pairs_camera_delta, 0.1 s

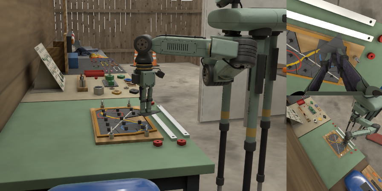R 4 48 1290, 0 98 22, 46 19 -87, 12. Base. Camera 428, 0 -97 -22

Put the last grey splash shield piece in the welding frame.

position x=-13 y=-9 z=+40 rotation rx=+0.5 ry=-22.2 rz=-4.8 grip=-12 | base forward=+0 left=+0 turn_left=+0.0
